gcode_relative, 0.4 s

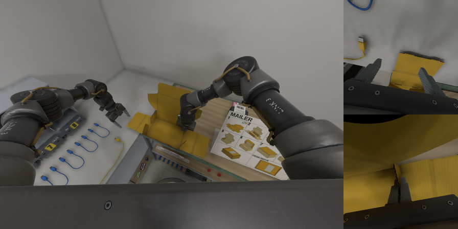R 490 -100 62, 13 -6 -99, -41 -91 0, 2. L 559 324 76, -13 -27 -95, 91 -41 0, 90. Base. Head -1 54. Camera 122 -1 754, 58 -1 -81, -2 -100 0

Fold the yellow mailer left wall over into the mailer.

T1 G91 G1 X0.0 Y0.0 Z0.0 A0.0 B0.0 C0.0 S0.2
T2 G91 G1 X4.8 Y11.4 Z-39.3 A0.1 B0.0 C0.0 S90.1
